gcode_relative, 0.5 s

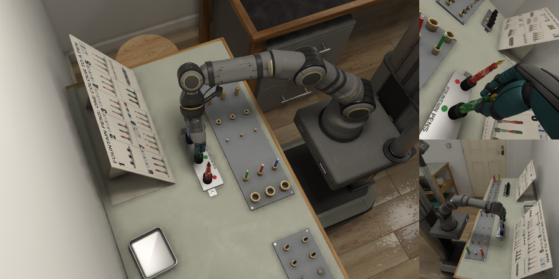R 562 -24 966, 0 0 -100, 26 96 0, 10, tips 14 28 105, 18 52 106, 3 49 106. Base. Camera 776 476 2148, -19 -39 -90, -92 38 3

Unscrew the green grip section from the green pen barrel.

G91 G1 X-0.3 Y1.4 Z0.6 A-0.1 B0.0 C-44.6 S22.2
M100 (thumb) -1.0 -5.9 0.0
M100 (index) 0.1 3.2 0.0
M100 (middle) 1.0 7.2 -0.1
